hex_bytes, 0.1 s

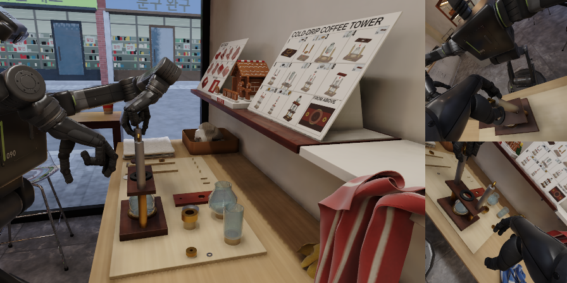R -274 248 593, 0 100 1, 82 0 57, 63, tips 15 8 125, 24 85 126, 6 86 126, -10 40 66, -22 39 59. L -245 228 913, -1 100 0, 86 0 50, 18, tips 15 -29 124, 24 -60 126, 7 -62 125, -10 -42 56, -22 -42 51. Base. Camera 1281, 1 27 96, 100 -2 0

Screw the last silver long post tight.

80080080080080080058A8008008008008008008008008008008008008008008007FC8037FF7F57FB62CF6281183380D8097CB80E8047D6806800800800800800800800800800
